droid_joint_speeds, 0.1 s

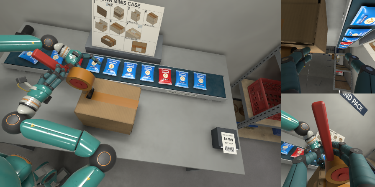R joints 110 24 -59 120 9 -95 134, 488 158 1177, 90 44 -7, 40 -74 54, 16, tips 0 -16 144, 12 15 146, -12 18 146. L joints 103 77 -81 86 -35 37 36, 650 162 1014, 40 -76 -51, 88 48 -3, 90, tips 0 54 146, 12 -54 146, -12 -53 147. Torso joints 416. Base. Camera 392 -297 1745, 40 24 -88, 68 -72 11

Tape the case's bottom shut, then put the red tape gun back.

[0.19, -0.28, -0.16, -0.16, -0.08, -0.14, -0.03, 0.99, 0.000, 0.000, 0.000, 0.000, 0.000, 0.000, 0.000, 0.000, 0.000, 0.02, 0.01, 0.00, 0.01, 0.00, 0.00, 0.01, 0.29, 0.000, 0.000, 0.000, 0.000, 0.000, 0.000, 0.000, 0.000, 0.000, -0.003, 0.000, 0.000, 0.00]
